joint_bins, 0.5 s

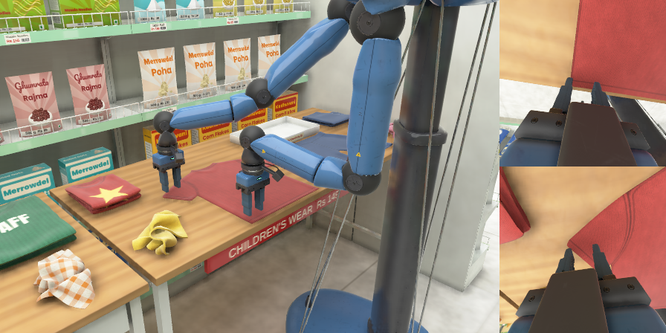R joints -13 42 41 0 -83 56, 643 -83 839, 0 0 -100, -68 -74 0, 37. L joints -29 -6 110 0 -104 -13, 357 61 838, 0 0 -100, -68 -74 0, 38. Torso joints 721. Base. Camera 295 1164 1454, 6 -92 -40, -100 -6 -1

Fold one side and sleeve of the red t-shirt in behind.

128 135 101 128 147 128 102 129 126 119 128 139 127 104 128 128 128 128
